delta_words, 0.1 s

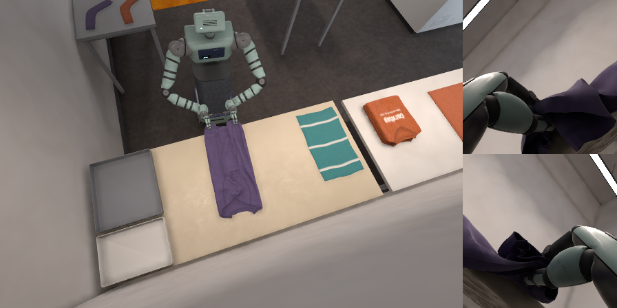R -121 1421 714, 26 21 -94, 5 -98 -20, 0, tips 13 32 106, 18 44 106, 4 44 108. L 64 1422 756, 21 20 -96, -5 98 20, 0, tips 14 -32 106, 18 -45 106, 3 -40 106. Base. Camera 1430, 2 94 34, 100 -3 0

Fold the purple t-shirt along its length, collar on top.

R left 1 up 5 away 2 tipaway 1t505541477i497475486m501483490 L up 5 away 3 tipaway 2t504459476i497527485m502513492 B500500500
